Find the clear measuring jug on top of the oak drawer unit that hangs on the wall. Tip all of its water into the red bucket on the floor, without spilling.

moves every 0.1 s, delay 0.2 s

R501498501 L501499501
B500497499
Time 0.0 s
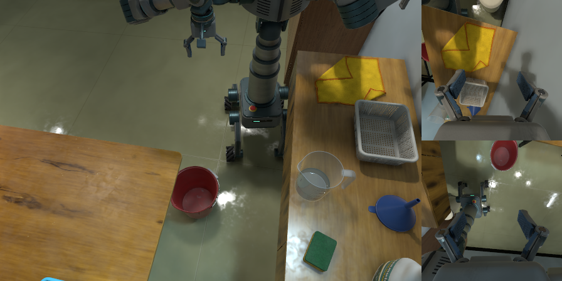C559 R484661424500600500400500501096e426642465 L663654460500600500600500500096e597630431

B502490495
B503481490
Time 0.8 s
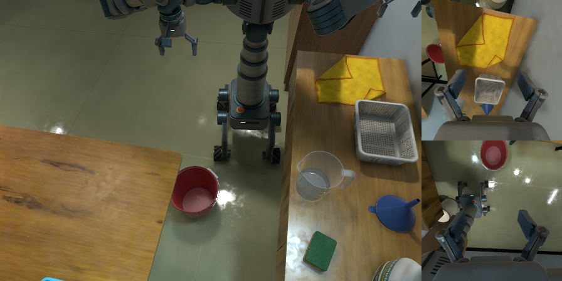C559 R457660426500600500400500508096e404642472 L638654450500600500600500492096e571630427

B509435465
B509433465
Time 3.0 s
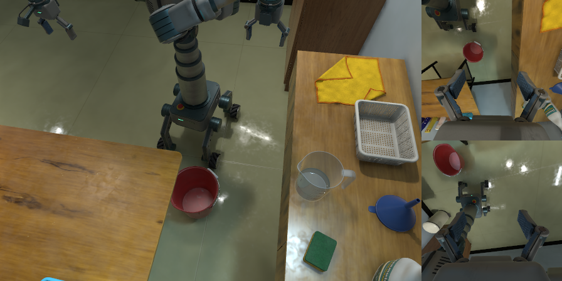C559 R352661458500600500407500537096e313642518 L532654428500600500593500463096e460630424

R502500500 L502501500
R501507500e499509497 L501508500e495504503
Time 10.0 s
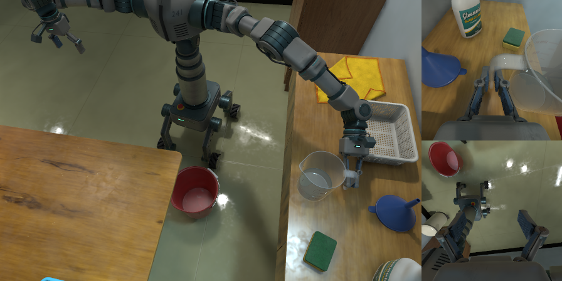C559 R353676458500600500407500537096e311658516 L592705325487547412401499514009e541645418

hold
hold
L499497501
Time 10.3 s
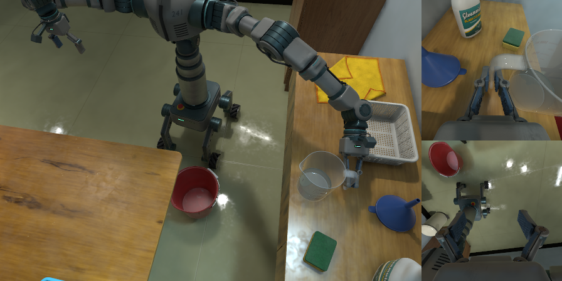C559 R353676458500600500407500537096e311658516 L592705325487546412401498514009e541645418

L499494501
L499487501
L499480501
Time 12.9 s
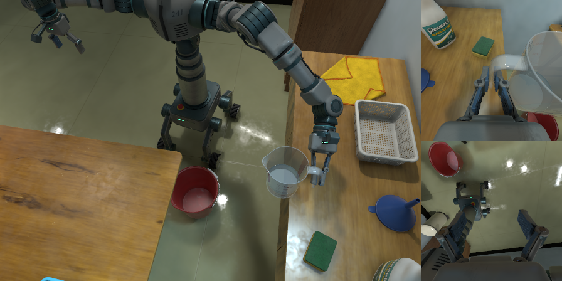C559 R353676458500600500407500537096e311658516 L561697325481547414402500521009e522629418

L455514503500506501500e462514488
L457518502500506501500e462521487
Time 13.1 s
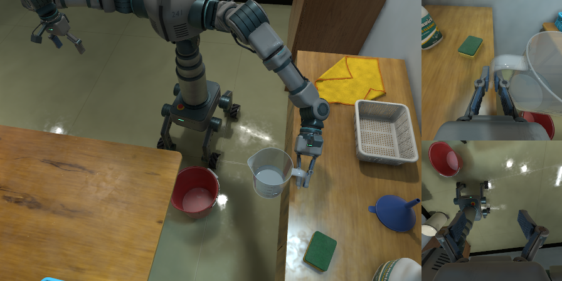C559 R353676458500600500407500537096e311658516 L551699324478547414403500524009e517628418

L459523502500506501500e462526488
L461526504500506500500e462530489
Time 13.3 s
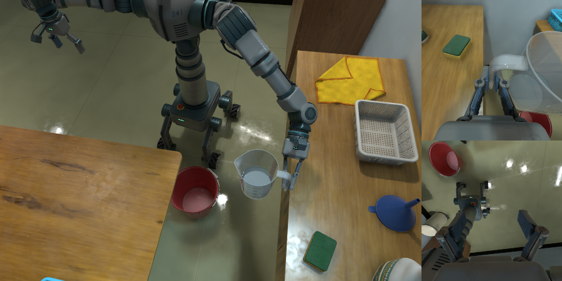C559 R353676458500600500407500537096e311658516 L541703324475547415404500529009e508630415

L466528505500506499500e468530491
L471529505499507498500e472534492
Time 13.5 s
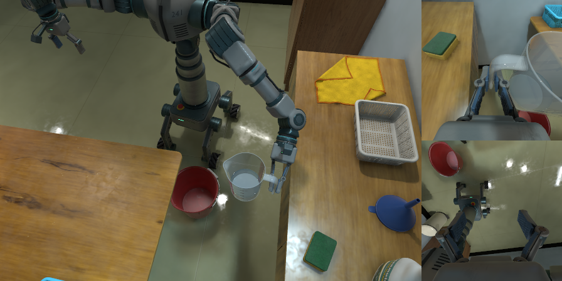C559 R353676458500600500407500537096e311658516 L532709324471546416405500533009e500635412

L475532505499507498500e479535492
L478539504499506498500e481542493
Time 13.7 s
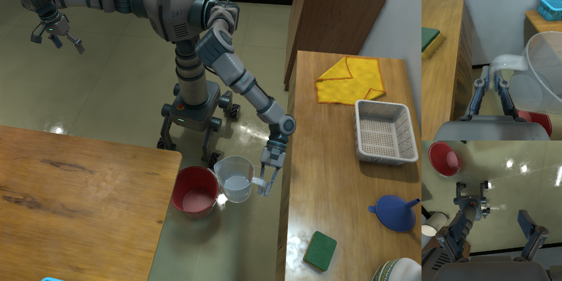C559 R353676458500600500407500537096e311658516 L525716325468547417407502537009e492642410

L481541503498506497500e484546494
L485544505498506497500e488549496
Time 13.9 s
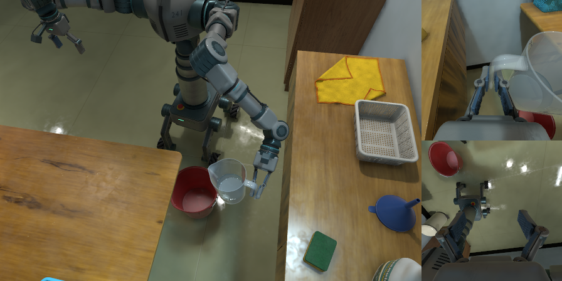C559 R353677458500600500407500537096e311658516 L520724325465547419409505541009e487649408

L489545507498506497500e492550498
L489545508498507496500e495548500
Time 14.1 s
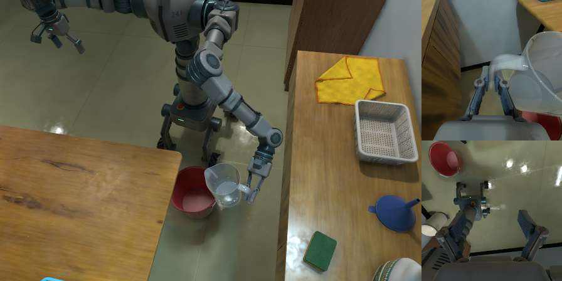C559 R353676458500600500407500537096e311658516 L516734325463546419411509545009e483659407

L488546508497507496500e495550504
L488545507497506496500
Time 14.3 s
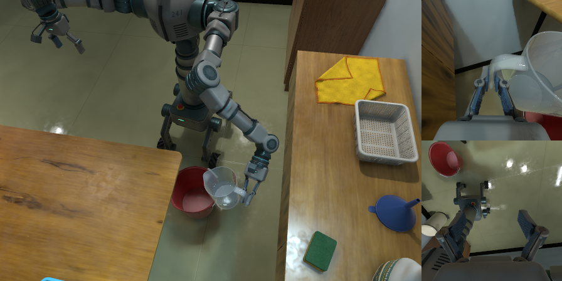C559 R353676458500600500407500537096e311658516 L513745326461546420414513549009e481670407

L488545508497506496500
L489543508497507496500e501547511
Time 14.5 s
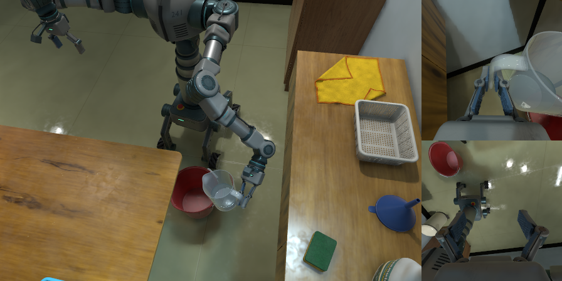C559 R353676458500600500407500537096e311658516 L510756328459546421417518554009e479681407

L488542510496507496500e501547513
L485541511495507495500e504538512
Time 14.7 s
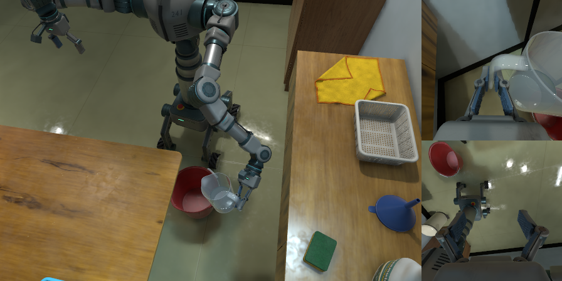C559 R353676458500600500407500537096e311658516 L507766329457545422421523557009e480690409

L483539511495507495500e506532512
L481538512495507495500e508531513
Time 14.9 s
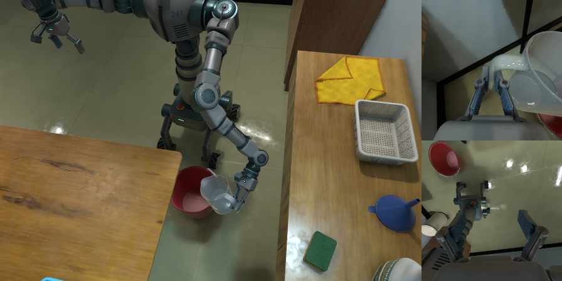C559 R353677458500600500407500537096e311658516 L504776331455544423425528560009e479700412

L480538513494508494500e507535517
L478539514494508494500e507537521
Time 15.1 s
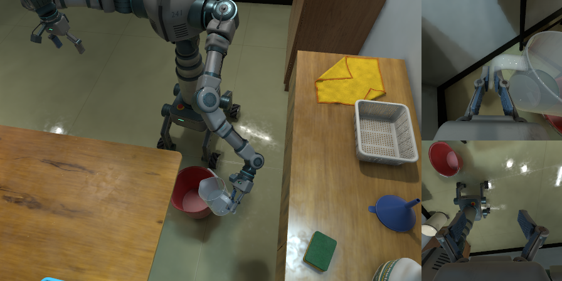C559 R353676458500600500407500537096e311658516 L500786333453543423430535563009e480708414

L478537516494508495500e510533520
L480531516494507495500e511525516
